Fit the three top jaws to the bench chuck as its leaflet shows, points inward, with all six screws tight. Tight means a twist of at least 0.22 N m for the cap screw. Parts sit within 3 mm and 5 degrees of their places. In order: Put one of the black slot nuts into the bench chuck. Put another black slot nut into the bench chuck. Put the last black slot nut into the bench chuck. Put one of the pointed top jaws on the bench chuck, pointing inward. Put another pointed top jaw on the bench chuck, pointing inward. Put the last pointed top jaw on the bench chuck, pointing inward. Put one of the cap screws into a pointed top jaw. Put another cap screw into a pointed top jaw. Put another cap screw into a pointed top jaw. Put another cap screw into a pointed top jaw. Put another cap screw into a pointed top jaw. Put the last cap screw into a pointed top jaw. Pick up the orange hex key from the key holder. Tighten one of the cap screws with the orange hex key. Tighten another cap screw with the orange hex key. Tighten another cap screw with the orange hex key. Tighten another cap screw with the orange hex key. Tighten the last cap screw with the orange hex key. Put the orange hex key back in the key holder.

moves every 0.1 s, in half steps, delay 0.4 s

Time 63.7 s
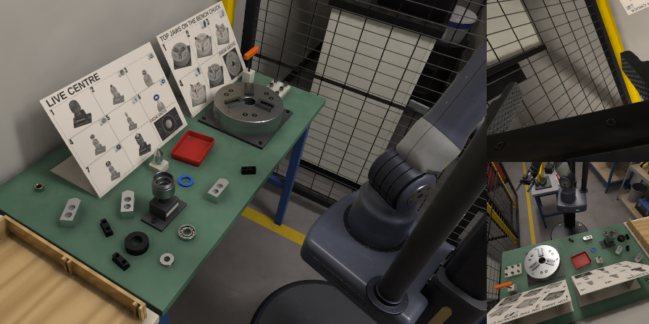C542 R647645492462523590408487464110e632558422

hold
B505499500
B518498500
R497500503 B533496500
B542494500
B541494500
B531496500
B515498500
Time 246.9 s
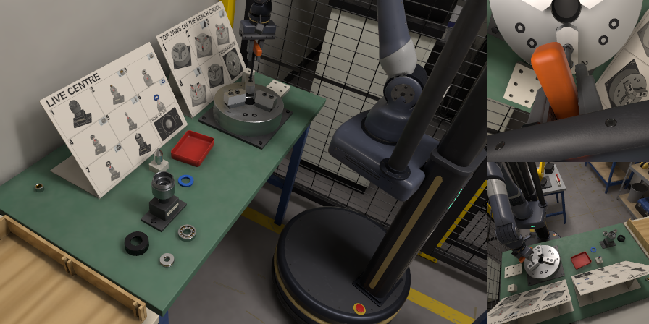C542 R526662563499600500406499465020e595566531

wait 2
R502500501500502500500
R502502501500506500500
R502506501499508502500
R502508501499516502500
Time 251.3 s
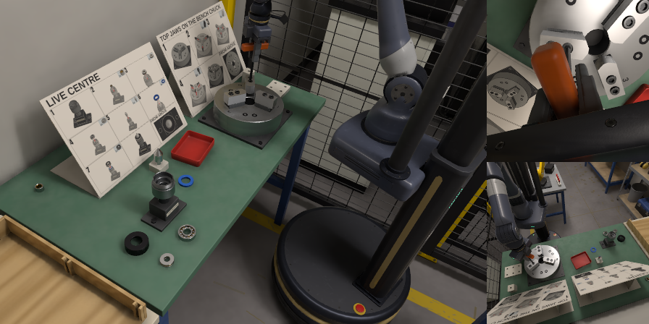C542 R526661563499600500547500411020e595566531

R487498475499386502500
R484498472500384500500
R482498471500386500500
R482498471500386500500
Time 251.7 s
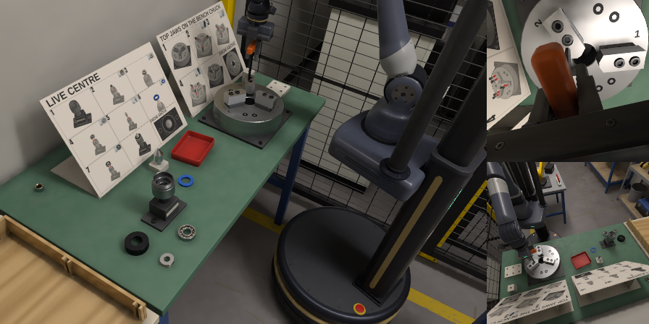C542 R524660560500600500598500478020e594566530

R481500469500386500500
R481498469500386500500
R480498470499386502500
R482498471499386502500
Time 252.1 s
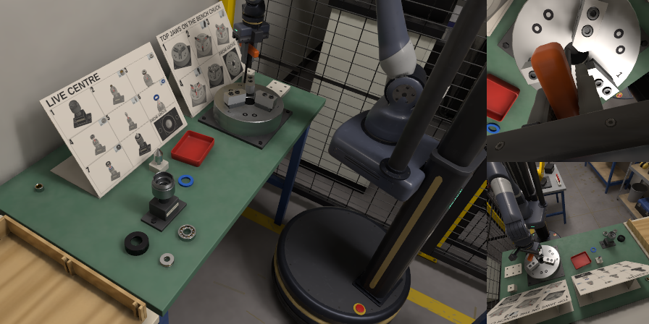C542 R520660554500600500579500561020e592567528

R481498473500384500500
R485498476500386500500
R486498479500386500500
R489496482499386502500
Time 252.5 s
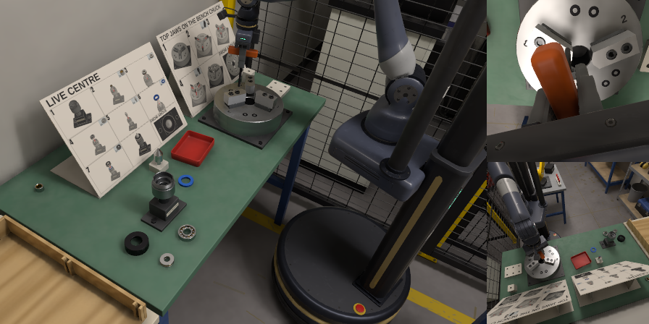C542 R515660547500600500504500600020e589568525

R492498487499384502500
R494498492499388502500
R497500495502384501500
R501502498502386501500
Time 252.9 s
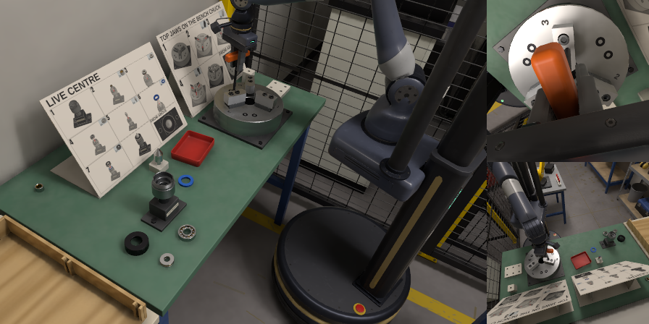C542 R511660542500600500426500567020e587570523

R503502499500412500500
R504500501500458500500
hold
hold
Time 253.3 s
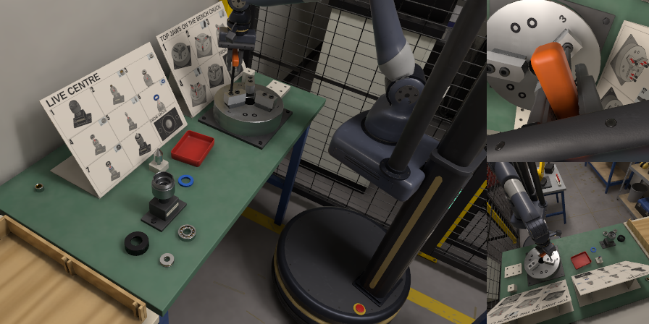C542 R509660539499600501401499485020e586570522

hold
hold
hold
R504496501
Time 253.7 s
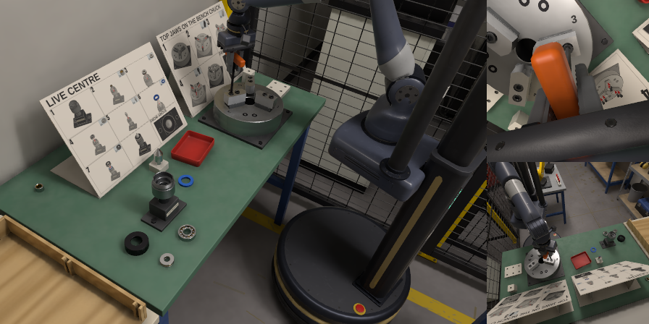C542 R509661539499600501415500447020e586570522

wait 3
R502500501
R502504501498504499500
R502508501497508501500
R502508501499518502500
R504504501500554500500
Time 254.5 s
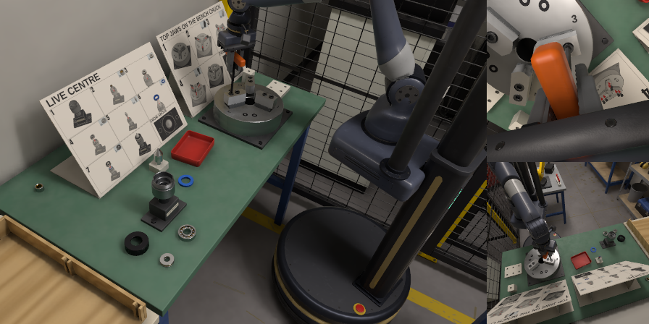C542 R509661540499600501415500447020e586570522

R504500501500592500500
R504500501500610500500
R504500501500612500500
R504500501500614500500
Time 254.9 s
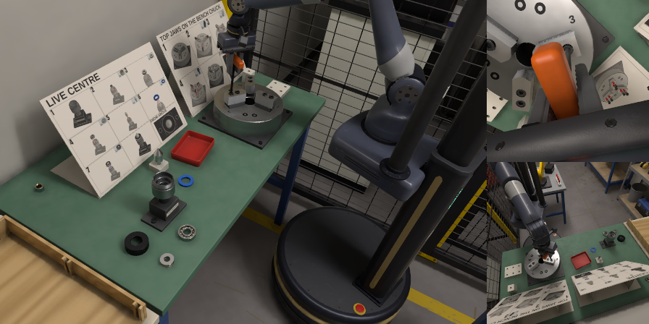C542 R509663540499600500409499459020e585571523

R504500501500616500500
R504500501501612498500
R504500501501614498500
R504500501500614500500
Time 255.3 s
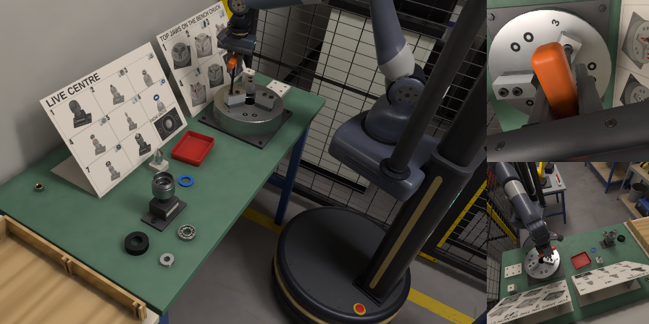C542 R509663540499600500408499540020e585571523

R504500499500614500500
R504500499501614498500
R502500501501612498500
R502500501500612500500
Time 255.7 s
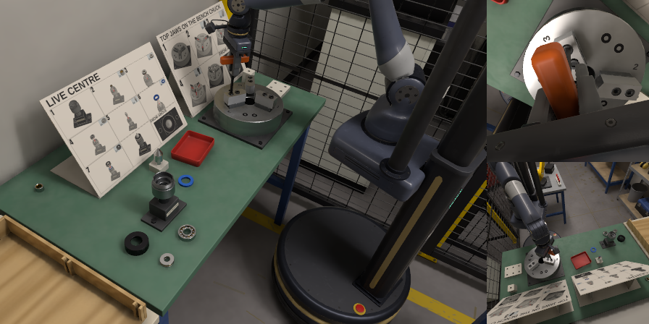C542 R509663540499600500471500596020e585571523

R504500501500614500500
R504500501500612500500
R502500501501614498500
R502500501501614498500
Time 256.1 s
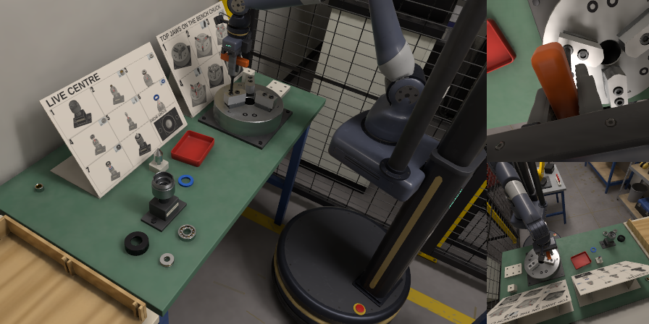C542 R509663539500600500555500584020e585571523

R502500501500614500500
R504500501500614500500
R502498501500612500500
R502498501501614498500
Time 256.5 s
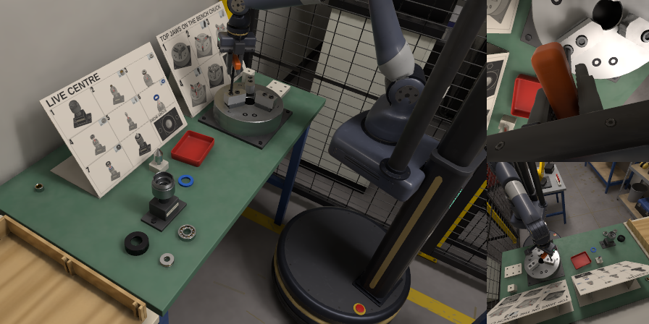C542 R509663539500600500599500512020e585571523

R504498501501616498500
R504500501500612500500
R504498501500606500500
R504498501501566498500
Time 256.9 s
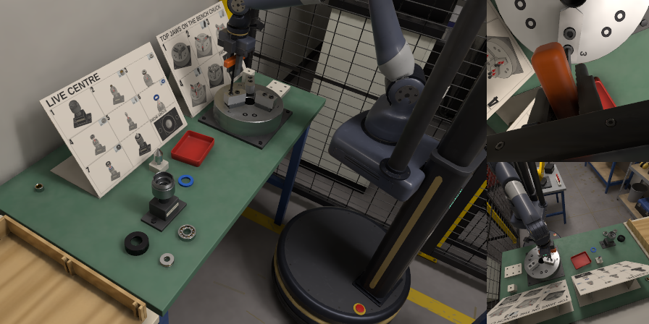C542 R509663539499600500573500432020e585571523

hold
hold
R504498501500500500500
R504498501500498500500
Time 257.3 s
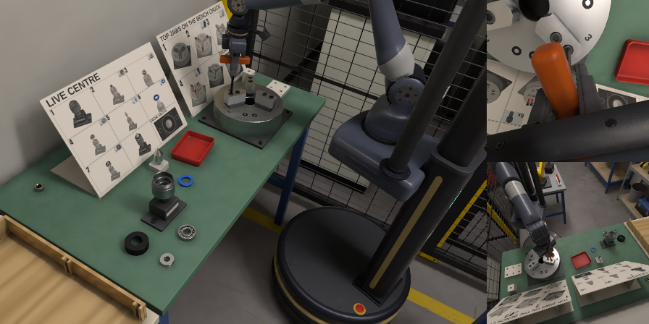C542 R509663539499600500503500400020e585571523

R502492501500484500500
R502484501500464500500
R503486499502432501500
R503494499502402501500
